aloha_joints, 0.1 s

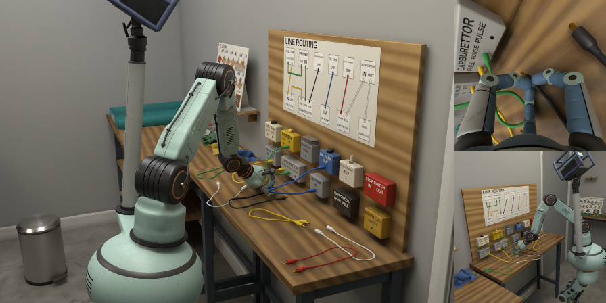R joints -43 39 117 -136 38 -22, 476 348 12, 75 19 -64, -62 -15 -77, 6, tips 0 -6 128, 12 4 133, -13 5 133. Torso joints 280. Base. Camera -280 -1251 714, 32 90 -29, 94 -35 -2
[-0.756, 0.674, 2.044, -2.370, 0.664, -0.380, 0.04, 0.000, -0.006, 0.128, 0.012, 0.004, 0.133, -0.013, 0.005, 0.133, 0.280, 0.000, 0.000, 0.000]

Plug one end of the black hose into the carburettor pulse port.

[-0.767, 0.696, 2.072, -2.433, 0.782, -0.308, 0.00, 0.000, -0.004, 0.128, -0.001, -0.001, 0.123, 0.000, 0.000, 0.124, 0.280, 0.000, 0.000, 0.000]
